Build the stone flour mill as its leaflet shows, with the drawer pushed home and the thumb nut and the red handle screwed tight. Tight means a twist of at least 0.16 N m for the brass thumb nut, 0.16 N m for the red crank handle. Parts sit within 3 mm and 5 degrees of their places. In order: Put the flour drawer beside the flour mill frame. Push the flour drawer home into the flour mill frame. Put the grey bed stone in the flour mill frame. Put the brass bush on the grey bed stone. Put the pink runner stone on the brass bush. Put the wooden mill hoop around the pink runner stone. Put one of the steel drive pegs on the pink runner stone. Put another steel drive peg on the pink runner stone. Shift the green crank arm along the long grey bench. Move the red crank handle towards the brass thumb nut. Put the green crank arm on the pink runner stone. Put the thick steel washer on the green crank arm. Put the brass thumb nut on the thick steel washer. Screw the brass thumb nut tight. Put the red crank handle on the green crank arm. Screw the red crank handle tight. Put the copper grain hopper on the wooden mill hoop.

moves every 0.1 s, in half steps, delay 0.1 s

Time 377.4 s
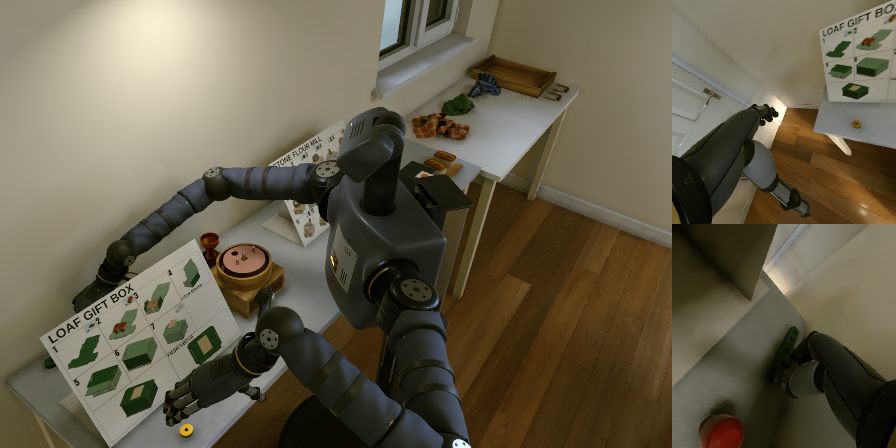C538 R361781489485598510444500417000t515538624i517555626m507545563r490543556l478542551e433708558 L465705385500600500599500517096t515528614i521379614m504378615r487378612l471382591e554684350

Rt500499500i500501500
Rt500499500i499503500
Rt500498500i499504500
Rt500497500i499504500
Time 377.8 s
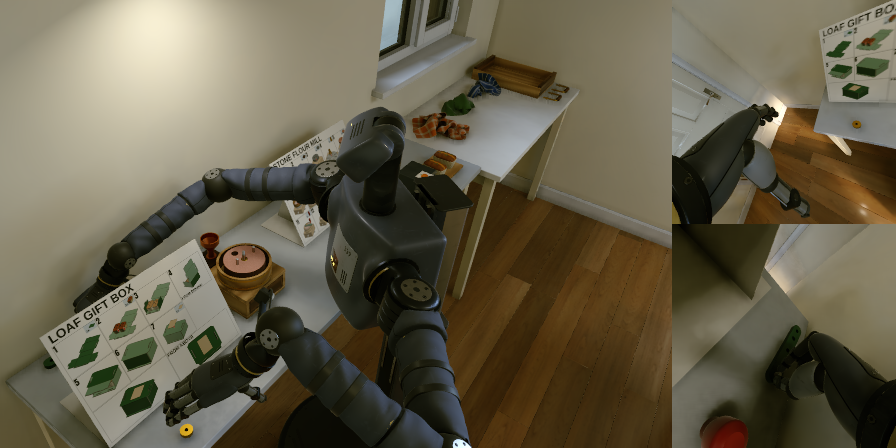C538 R361782489485598510444500417000t515536624i516557626m507545563r490543556l478542551e433709558 L465705385500600500599500517096t515528614i521379614m504378615r487378612l471382591e554684350

Rt500489500i499512500m500499505r500498504l500499503
Rt500488500i499512500m500499504r500499504
Rm500499508r500498507l501498506
Rm499500504r500500504l500499503
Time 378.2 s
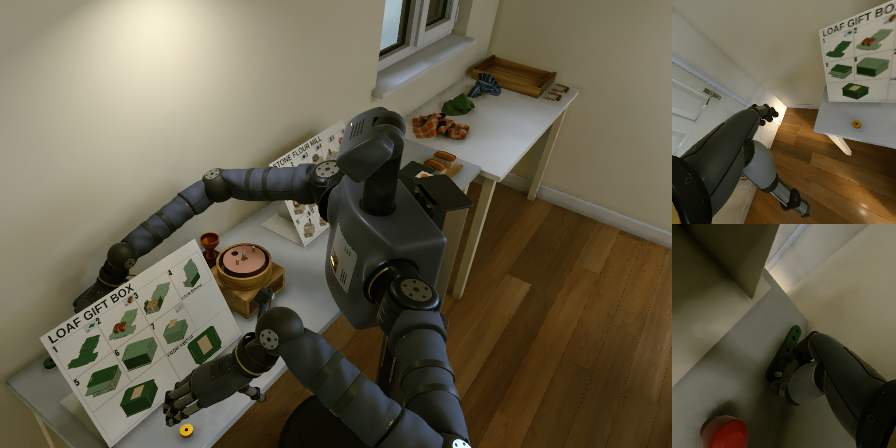C538 R361782489485598510444500417016t515526624i515568626m507544567r490542559l478541553e433709558 L465705385500600500599500517096t515528614i521379614m504378615r487378612l471382591e554684350

Rm499501504r500500504
Rm500500502r500500502l500500502
Rm500500502r500500502
Rm500500502
Rm500500502r500499501l500500502
R501492502495500503500m500500502r500499501
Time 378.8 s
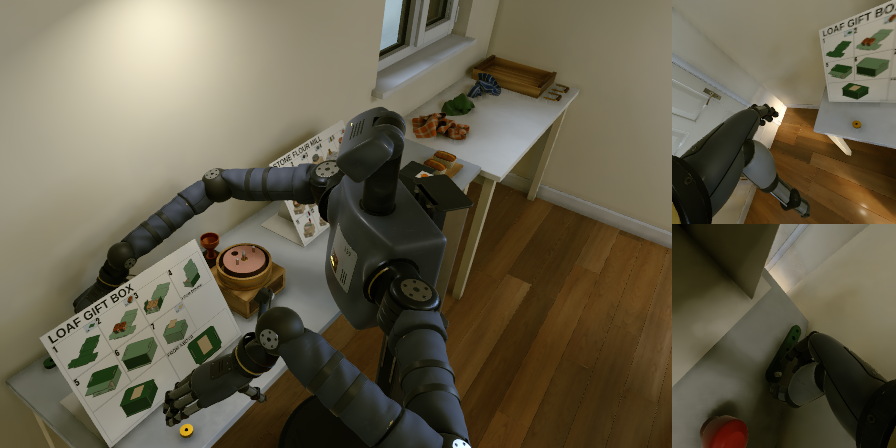C538 R361782489485598510444500417019t515523624i515571626m506544572r490541565l478539558e433709558 L465705385500600500599500517096t515528614i521379614m504378615r487378612l471382591e554684350

R503484503488500507500
R504488507480502511500r500500501l501500501
R507496511475504513500
R507500511471502514500
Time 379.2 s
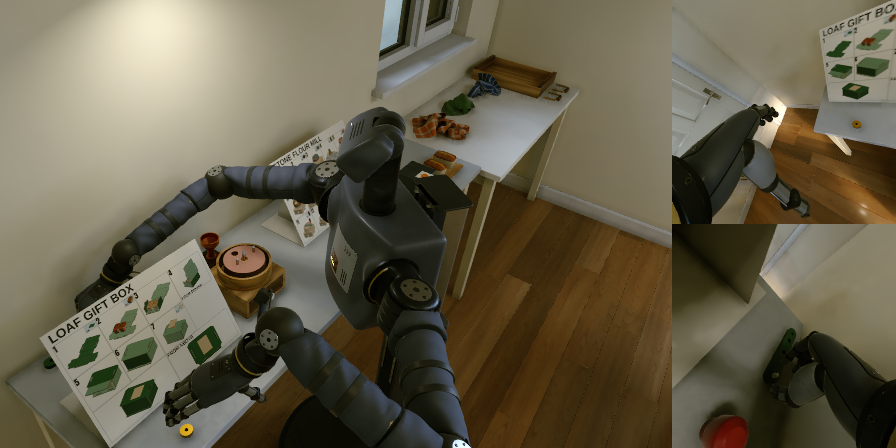C538 R361780490479598500444488418019t515523624i515571626m506543574r490540566l479539560e436710566 L465705385500600500599500517096t515528614i521379614m504378615r487378612l471382591e554684350

R508500509470502516500
R508502509473502515500
R508500507476502511500
R505500506486500506500
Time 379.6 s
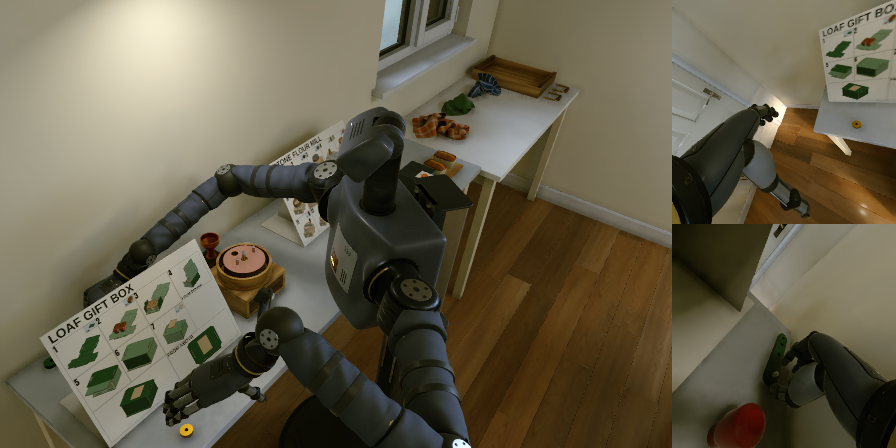C538 R362780491469593481445466424019t515523624i515571626m506543574r490540566l479539560e441715574 L465705385500600500599500517096t515528614i521379614m504378615r487378612l471382591e554684350

hold
hold
hold
hold
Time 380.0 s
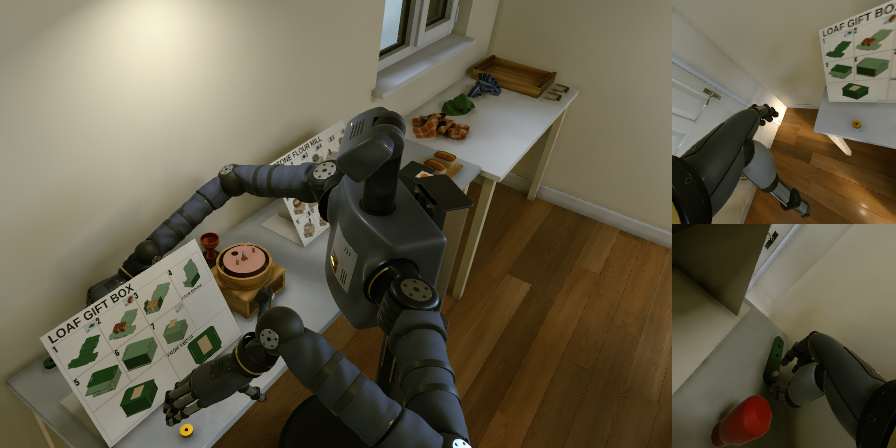C538 R363780491467592477446462425019t515523624i515571626m506543574r490540566l479539560e441714574 L465705385500600500599500517096t515528614i521379614m504378615r487378612l471382591e554684350

R500500500
hold
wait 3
R497508497500502500500
R495516496t500503500i500497500
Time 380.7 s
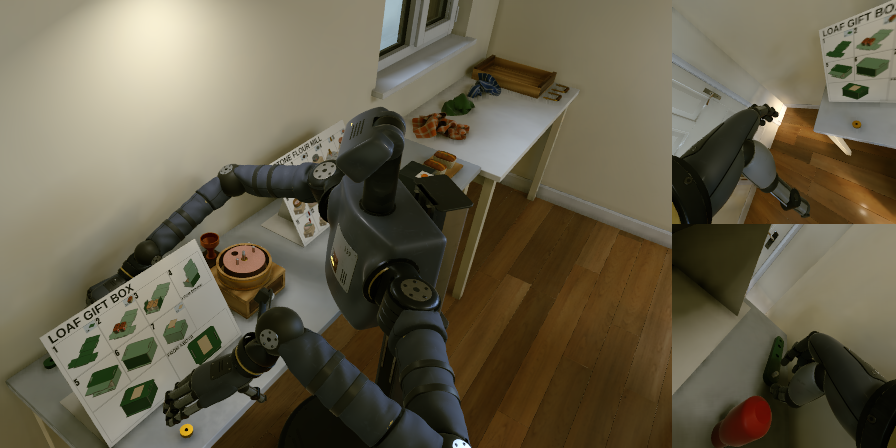C538 R363780491467592477446462425019t515523624i515571626m506543574r490540566l479539560e441714574 L465705385500600500599500517096t515528614i521379614m504378615r487378612l471382591e554684350

R495518496t501505499i501494499r500500499l500500499
R494512498t500502500i500497500r500499500l500499500
R498510499t500501500r500499500
R499510502r500500501
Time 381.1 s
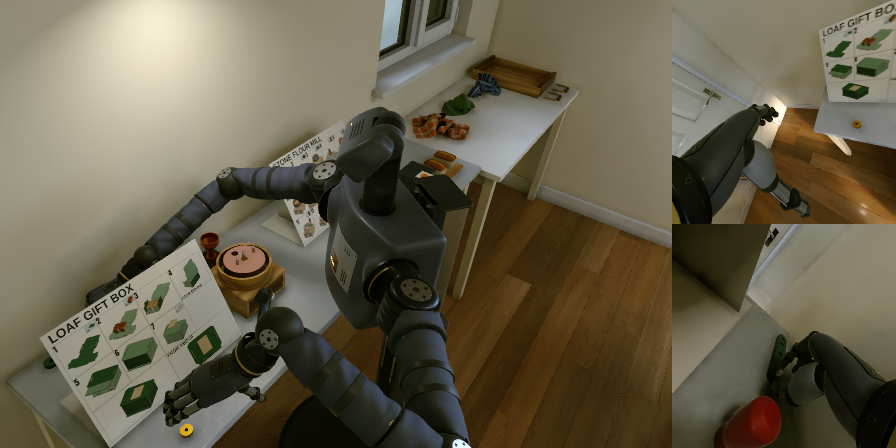C538 R362783490467592477445462426014t515526624i516567625m506543574r490540566l479539560e440716572 L465705385500600500599500517096t515528614i521379614m504378615r487378612l471382591e554684350

Rr500501500
Rl500501500
R498506499t500498501
Rt500503501i500494500
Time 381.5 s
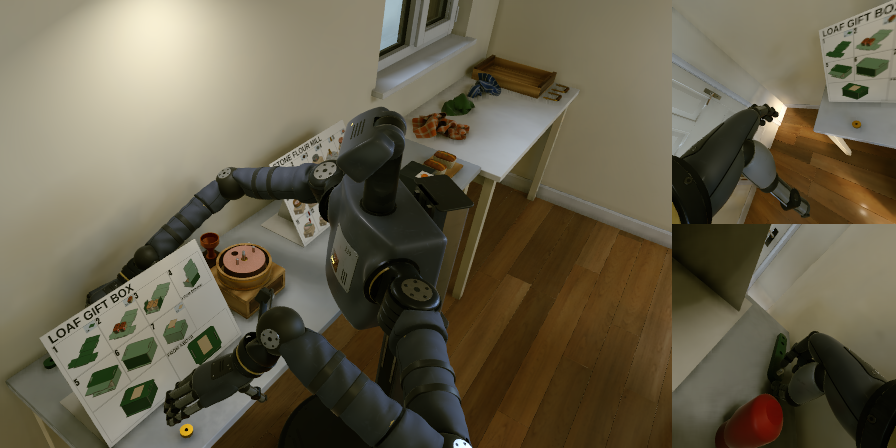C538 R362784490467592477445462426014t515527624i515568626m506543574r490540566l479539560e440715571 L465705385500600500599500517096t515528614i521379614m504378615r487378612l471382591e554684350

hold
Rt500505500i500493500
Rt500499500i501493500
Ri501493500
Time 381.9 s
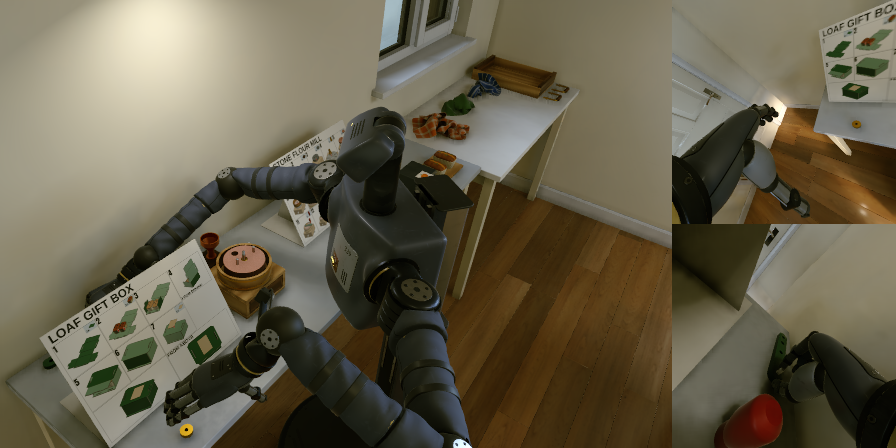C538 R361784490467592477445462426007t515530625i515562626m506544574r490541566l479539560e440715571 L465705385500600500599500517096t515528614i521379614m504378615r487378612l471382591e554684350

Rt501511497i502488496m500500499r500500499l500500499
Rt503524492i504478490m500500497r500500497l500500497
Rt504533486i506471485l501500497
Rm500500497r500500497
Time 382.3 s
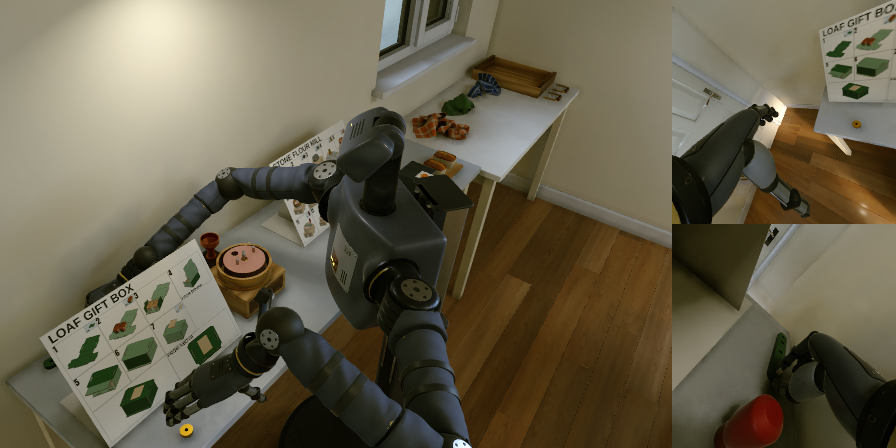C538 R361784490467592477445462426004t515532624i517559626m506544572r490541564l478539558e440715571 L465705385500600500599500517096t515528614i521379614m504378615r487378612l471382591e554684350

Ri505471485m500500497r500500497l501501498
Rm500500497l501500498
Rm500500497r500500497l500500498
Rm500500497r500500497l500500498
